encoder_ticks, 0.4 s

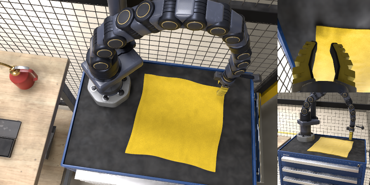R joints -56 18 7 24 -17 10 19, 270 327 51, 0 0 -100, 65 -76 0, 26. Camera 390 -151 954, -30 22 -93, 60 80 0
1405,2258,2132,2320,1850,2158,2269,26

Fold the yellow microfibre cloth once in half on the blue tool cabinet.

1413,2277,2124,2323,1853,2135,2278,16
